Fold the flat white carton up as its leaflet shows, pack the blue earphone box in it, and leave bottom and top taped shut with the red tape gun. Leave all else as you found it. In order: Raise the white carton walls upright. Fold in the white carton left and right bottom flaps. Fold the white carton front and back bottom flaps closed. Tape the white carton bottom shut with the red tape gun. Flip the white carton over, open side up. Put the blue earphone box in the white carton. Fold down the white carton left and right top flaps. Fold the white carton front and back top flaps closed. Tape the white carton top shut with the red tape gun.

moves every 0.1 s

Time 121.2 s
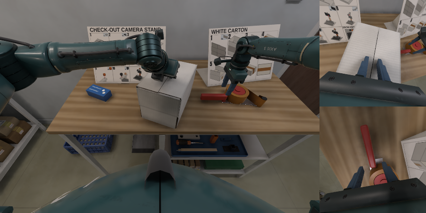C549 R580610374499600500499500600053e593532302 L505579361527575561592499461024e419538308 E500548

R500518501500501499500
R501522499
R501522499
R501522499
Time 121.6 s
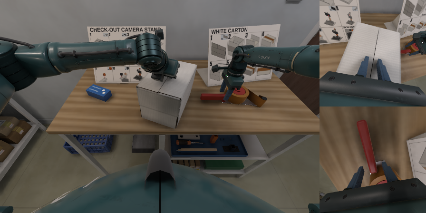C549 R580619374500600500500500600053e591537303 L505579361527575561592499461024e419538308 E500548

R501520500500501500500
R500515500
R500509500
R500504501
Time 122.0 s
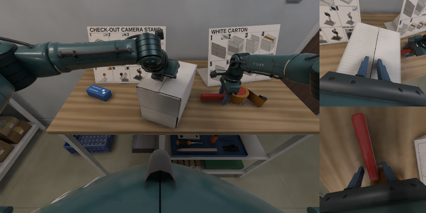C549 R580626374500600500501500600053e590541304 L505579361527575561592499461024e419538308 E500548

hold
hold
hold
R500501500500500500460
R500501500500500500460
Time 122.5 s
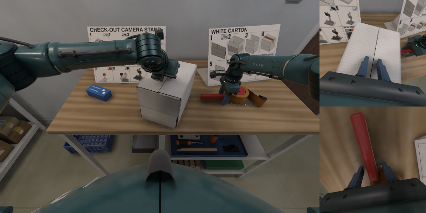C549 R580626374499600500501500600053e590541304 L505579361527575561592499461024e419538308 E500548

R500500500500500500460
R500500500500500500460
hold
hold
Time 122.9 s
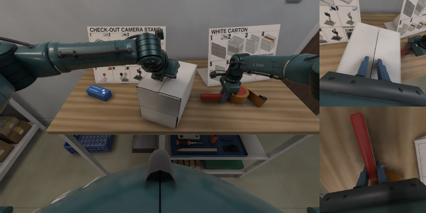C549 R580626374500600500501500600022e590541304 L505579361527575561592499461024e419538308 E500548

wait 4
R501498501
R501495501
R501488501
R500482501e506491497
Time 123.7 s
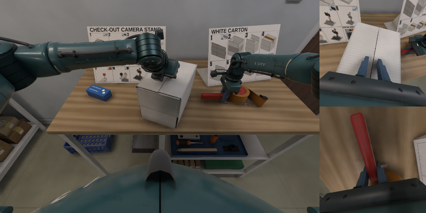C549 R580624374499600499501501600022e591540303 L505579361527575561592499461024e419538308 E500548

R501478501
R500478500
R500479501
R500482500
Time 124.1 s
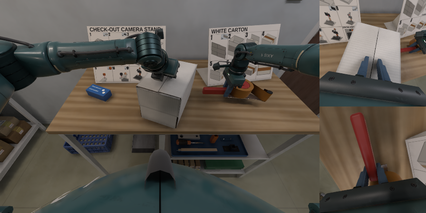C549 R580616374499600500501500600022e593535302 L505578361527575561592499461024e419538308 E500548

R500487501
R500492501500500498500
R500495501
hold
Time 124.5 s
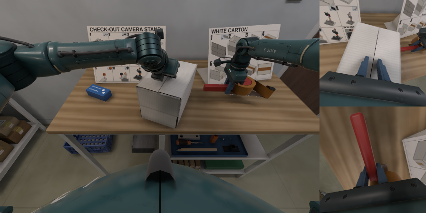C549 R580611374500600500501500600022e593533302 L505578361527575561592499461024e419538308 E500548

hold
hold
R499495501501500501500
R498488501502501503500
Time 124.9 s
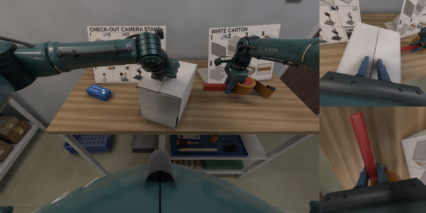C549 R580609374498600500501500600022e594533302 L505578361527575561592499461024e419538308 E500548

R497478502502501506500
R496471503503501508500
R494469504503501509500
R494470504503501510500
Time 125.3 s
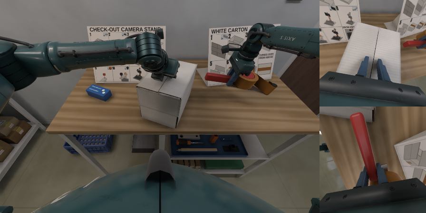C549 R577597375484599504503496600022e598529299 L505578361527575561592499461024e419538308 E500548

R494472504503501511500
R494475504504502511500
R493477505504502510500
R492479504503501510500
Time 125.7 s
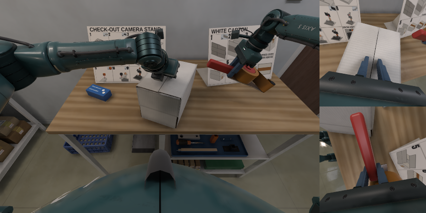C549 R574587377467594510506492599022e602528296 L505578361527575561592499461024e419538308 E500548

R492480504503501511500
R492481505504502511500
R492482505504502510500
R491482505503501510500
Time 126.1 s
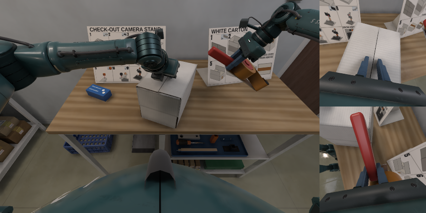C549 R570579378452586516510488599022e605528294 L505578361527575561592499461024e419538308 E500548

R492483506503501511500
R491484506504501511500
R491485505504502510500
R489485505503502510500
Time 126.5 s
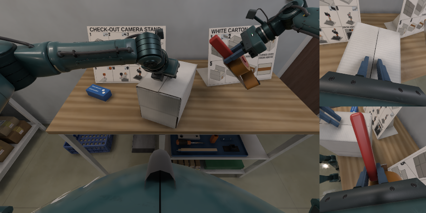C549 R566572381438576521515485598022e606530293 L505578361527575561592499461024e419538308 E500548

R489485506503501511500
R489485507503501511500
R489485507504502510500
R489484507504502510500
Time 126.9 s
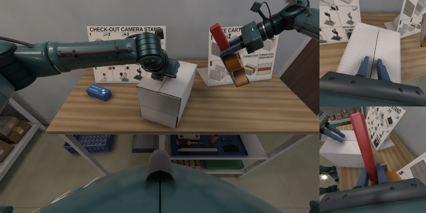C549 R561565384426563526520483597022e606532293 L505578361527575561592499461024e419538308 E500548

R490485507503501511500
R489486507503501511500
R488486508504502511500
R487486508504502511500
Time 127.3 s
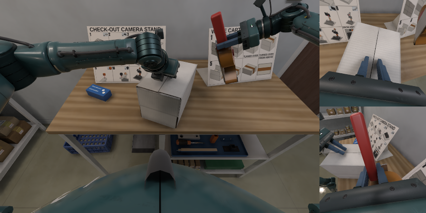C549 R555559387417547530525483595022e606535293 L505578361527575561592499461024e419538308 E500548

R486485508503501511500
R485485508503501511500
R485486508504502511500
R485487509504502511500
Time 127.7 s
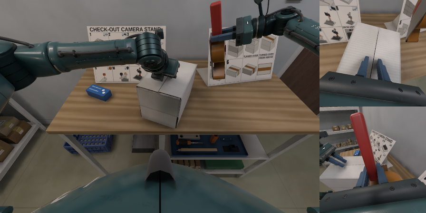C549 R549552390411530534530483594022e604538295 L505578361527575561592499461024e419538308 E500548

R483487510503501511500
R481489510503501510500
R482491510504502511500
R483492510504502511500
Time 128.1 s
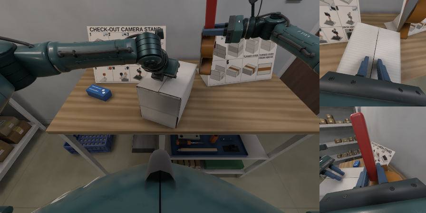C549 R541548395408513537535484592022e600542298 L505578361527575561592499461024e419538308 E500548

R482493511503502511500
R480494512503501510500
R477498512502501506500
R472500511
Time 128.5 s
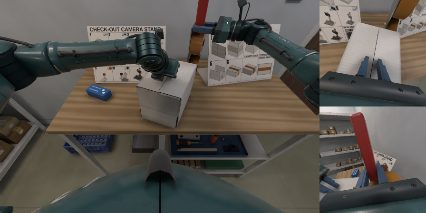C549 R531546400408501539538485591022e593547302 L505578361527575561592499461024e419538308 E500548

R469500512501500501500
R469501513
R476502511
R486501507
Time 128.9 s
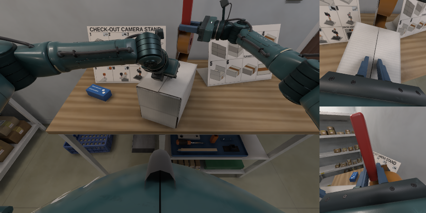C549 R519547404408500538538485591022e582547307 L505578361527575561592499461024e419538308 E500548

R495500503
R498500501
hold
hold
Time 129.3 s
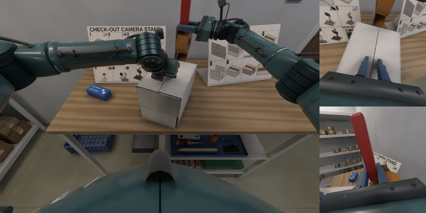C549 R518547405408500538538485591022e580547308 L505578361527575561592499461024e419538308 E500548

R501500499
hold
R501499498
R500499496
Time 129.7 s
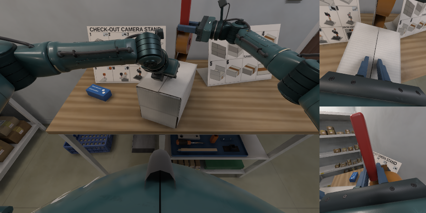C549 R518547404408500538538485591022e581547307 L505578361527575561592499461024e419538308 E500548

R500499495
R500499495
R500499496
R499500496
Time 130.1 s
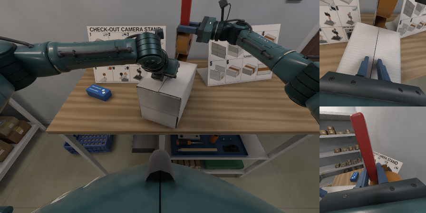C549 R518547402408500538538485591022e585548306 L505578361527575561592499461024e419538308 E500548

R498500496
R499499496
R499499497
R499499499
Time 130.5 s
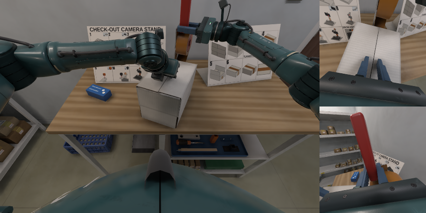C549 R518547400408500538538485591022e587548305 L505578361527575561592499461024e419538308 E500548

hold
R500499500500500501500
hold
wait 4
R500499499
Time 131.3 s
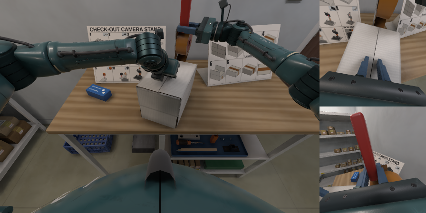C549 R518547400408500538538485591022e587548305 L505578361527575561592499461024e419538308 E500548

hold
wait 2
R499499500
R499499499
R499499498
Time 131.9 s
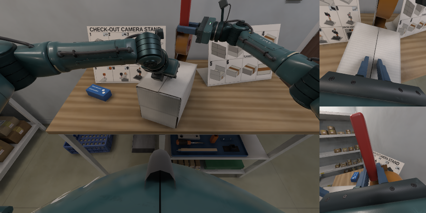C549 R517546400408500538538484591022e588548304 L505578361527575561592499461024e419538308 E500548

R499500498
hold
hold
R500499500
R500497500
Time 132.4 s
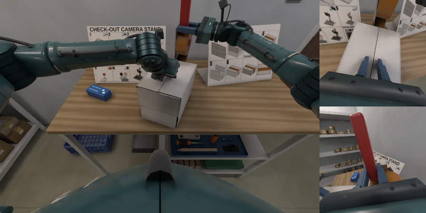C549 R517546400408500538538484591022e588548304 L505578361527575561592499461024e419538308 E500548

R499495500
R499493500
R499492499
R500492499
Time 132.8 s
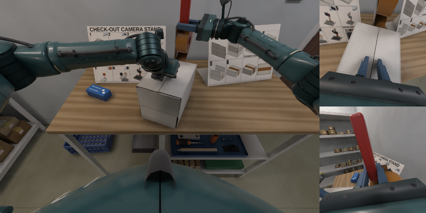C549 R517544400408500538538484591022e588547304 L505578361527575561592499461024e419538308 E500548

R500491500
R500491500
R500492500e501491500
R500493500
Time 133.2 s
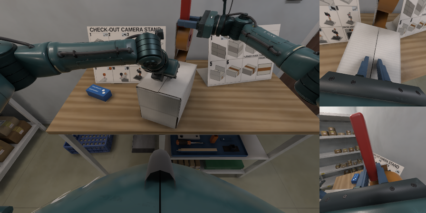C549 R517541400408500538538484591022e588545304 L505579361527575561592499461024e419538308 E500548

R499493499
R499496499
hold
hold
R500496500
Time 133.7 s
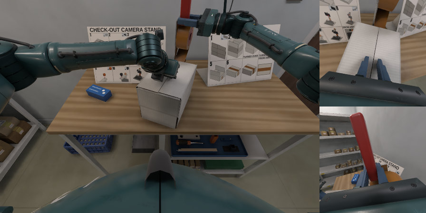C549 R517540399408500538538484591022e589544304 L505579361527575561592499461024e419538308 E500548

R499494500
R499494499
R499494499
R500493500
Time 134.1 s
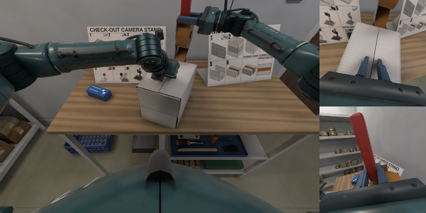C549 R517538399408500538538484591022e589543304 L505579361527575561592499461024e419538308 E500548

R499493500
R499493499
R499494498499500500500
R498494497
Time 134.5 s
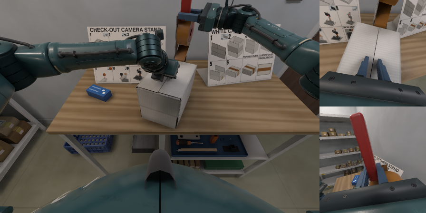C549 R517535399408500539538483591022e589541304 L505579361527575561592499461024e419538308 E500548

R498494495500500500500
R498494494
R498495494500500500500
R497497494501500500500
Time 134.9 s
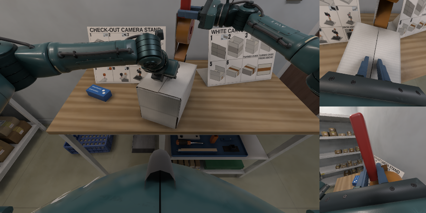C549 R516533397408500539538482591022e591540303 L505579361527575561592499461024e419538308 E500548

R497497494502500500500
R496497492502500499500
R496498491502500499500
R495499491502499499500
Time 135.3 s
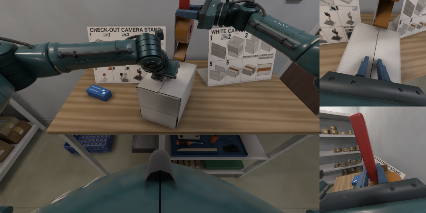C549 R515532394408500539538477590022e594540302 L505579361527575561592499461024e419538308 E500548

R496500490502499499500
R496501490502500499500
R496501491502500499500
R496501491502500499500
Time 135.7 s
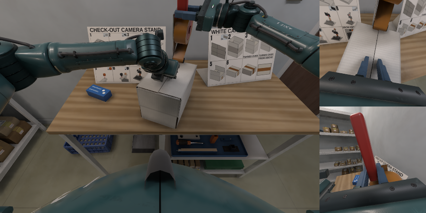C549 R513531389408500538537473589022e597541300 L505579361527575561592499461024e419538308 E500548

R496501491502500499500
R496501491502500499500
R496502490503500499500
R496502490503500499500
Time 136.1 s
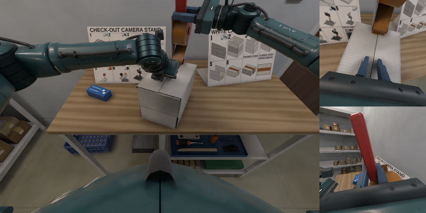C549 R511531385408500538537469588022e600541298 L505579361527575561592499461024e419538308 E500548

R495502490502500499500
R495503490502500499500
R496503491502499499500
R498503494
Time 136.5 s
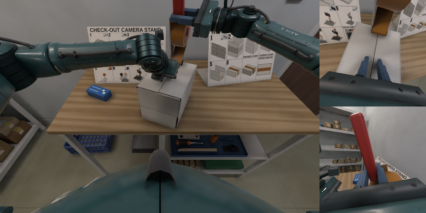C549 R509532380408500538536464586022e602542296 L505579361527575561592499461024e419538308 E500548

R499502499499500500500
R500502501
hold
hold
R500502500
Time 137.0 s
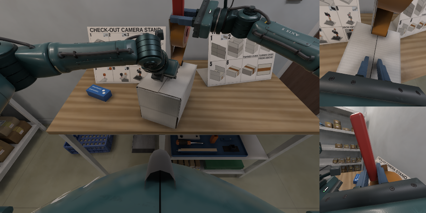C549 R509532379408500538536464586022e603542296 L505579361527575561592499461024e419538308 E500548

R499502499
R499502496
R498502494498500501500
R497502493
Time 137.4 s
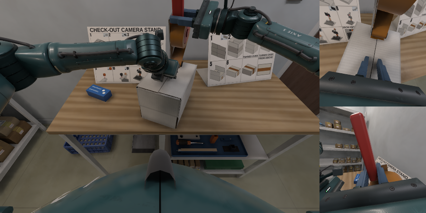C549 R508532378408499539536465586022e604542295 L505579361527575561592499461024e419538308 E500548

R496502493497500500500
R496502493
R497502493498499501500
R497502493498499501500
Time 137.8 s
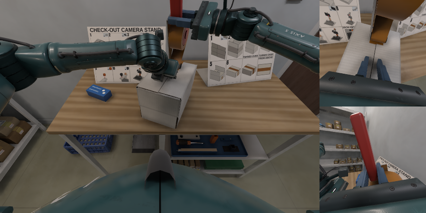C549 R507532375408500539536466587022e605541294 L505579361527575561592499461024e419538308 E500548

R496502493
R497502495
R498502497498500501500
hold
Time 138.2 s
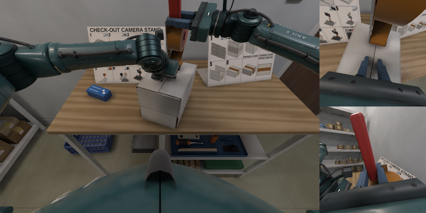C549 R505532372408499538536467587022e606541293 L505579361527575561592499461024e419538308 E500548

hold
hold
L500502501
L500500501
L500497501
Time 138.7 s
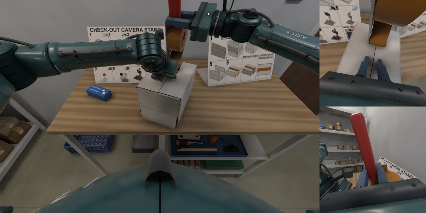C549 R505531371408499538536468587022e606540293 L505579361526575560592499461024e419538308 E500548

L500495501
hold
hold
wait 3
L499500501
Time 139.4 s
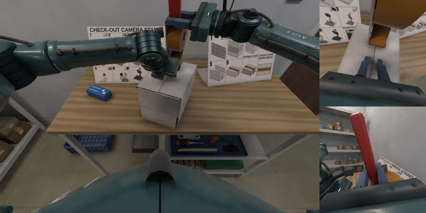C549 R505532371408499538536468587022e606540293 L505578361526575560592499461024e419537308 E500548

hold
hold
hold
L500498501497500497476
L498496502494500494500
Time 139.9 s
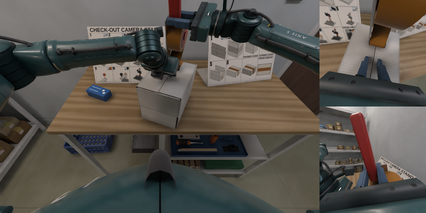C549 R505532371408499538536468587022e606541293 L505577361528576559592496461024e418537308 E500548

L495495503492500494500
L493495503492501494500
L492495504492501493500
L491498505492500493500
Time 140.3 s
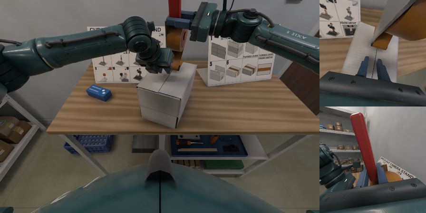C549 R505532371408499538536468587022e606541293 L502575362536579550591483462022e414539307 E500548

L491500505490501491500
L492501505489503489500
L491501506488503489500
L490500508488503489500
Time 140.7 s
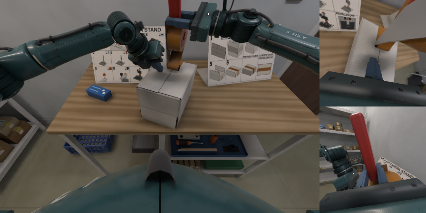C549 R505532371408499538536468587022e606540293 L498575365549580535585463464000e410543305 E500548

L490500508488503489500
L490500507488503489500e497508498
L492499506488503488500
L494500506489503488500
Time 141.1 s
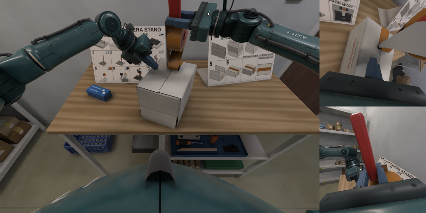C549 R505531371408499538536468587022e606540293 L494575368565574518575442469000e408547304 E500548

L495503505492503491500
L496505504494503494500
L497506503495502495500
L498507502495502495500
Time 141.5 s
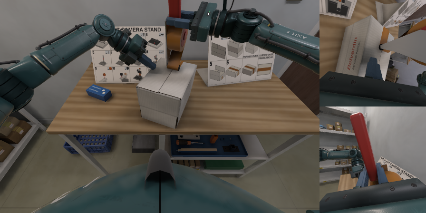C549 R505531371408499538536468587022e606540293 L492577369573568507567431473000e410551304 E500548

L499506502
L500506501
L500505500
L500505500
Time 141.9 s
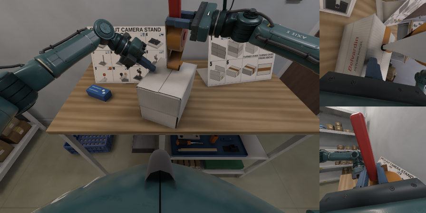C549 R505531371408499538536468587022e606540293 L492579370575566505565428474000e411553304 E500548

L500504499
L500505499
hold
L500505499
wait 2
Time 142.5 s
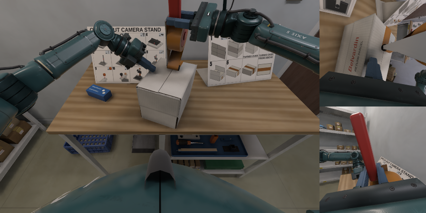C549 R505531372408499538536468587022e606541293 L492579370575565506564428473000e411554304 E500548

R498503493501500499500
R495503486503500498500
R492504483504500498500
R491504482504499498500
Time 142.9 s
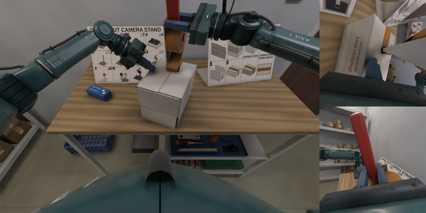C549 R503532366408499539536462585022e608540292 L492579370575565506564428473000e411554304 E500548

R492505482504499498500
R493505483504500498500
R492505482504500497500
R491505481503500498500
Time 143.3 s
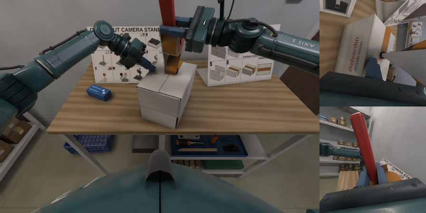C549 R500533358408500538534453582022e610539290 L492579370575565506564428473000e411554304 E500548

R491505480503500498500
R491505480503499498500
R491505479503499498500
R491506479504500498500
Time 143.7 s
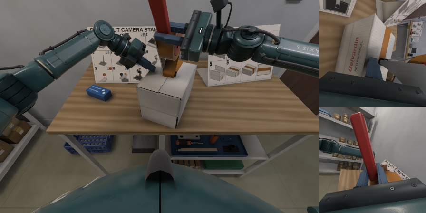C549 R496534349408500538532446578022e612537288 L492579370575565506564428473000e411554304 E500548

R490506479503500498500
R490506480503499498500
R491506481503499498500
R491506481503500498500
